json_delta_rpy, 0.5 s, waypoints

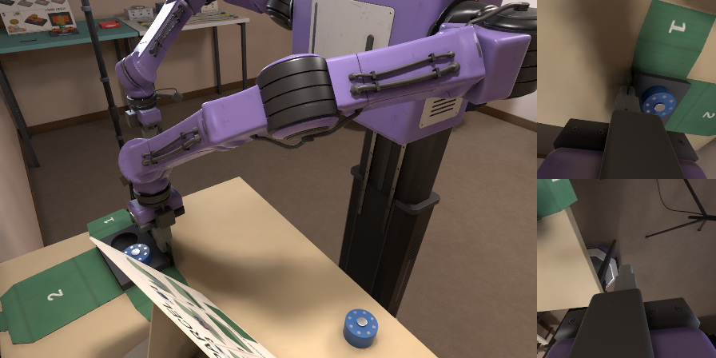R 414 -393 105, 0 0 -100, 8 -100 0, 0. L 493 -95 38, 1 0 -100, 99 14 1, 1. Base. Camera 601 490 589, -44 -69 -57, -85 53 1

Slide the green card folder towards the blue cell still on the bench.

{"right": {"position": {"x": -0.7, "y": 0.1, "z": -0.2}}, "left": {"position": {"x": -157.8, "y": -6.2, "z": 1.5}, "rotation": {"roll": 0.1, "pitch": 0.2, "yaw": -2.6}, "grip": 0.00}}
